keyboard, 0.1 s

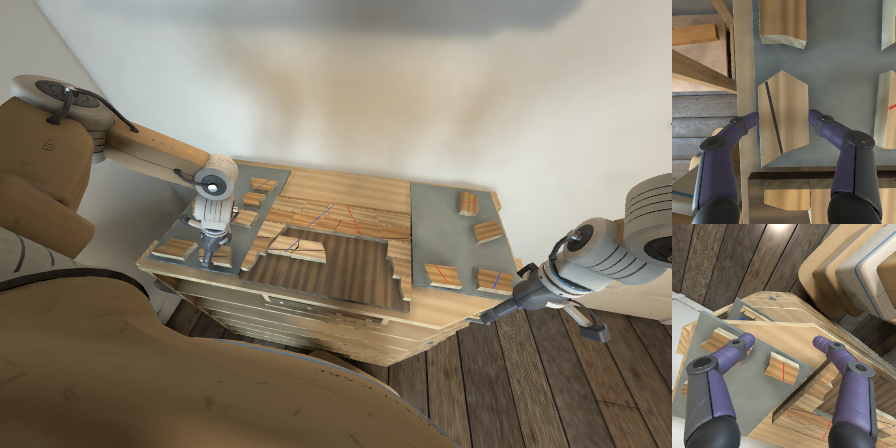R 347 475 151, 0 100 0, -94 0 -33, 68, tips 0 -43 146, 0 42 146. L -349 562 345, -40 92 7, 18 0 98, 51, tips 0 34 146, 0 -34 146. Base. Camera 603, 0 78 63, 100 0 0

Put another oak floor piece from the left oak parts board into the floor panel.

L> d10 r8 q5 x15
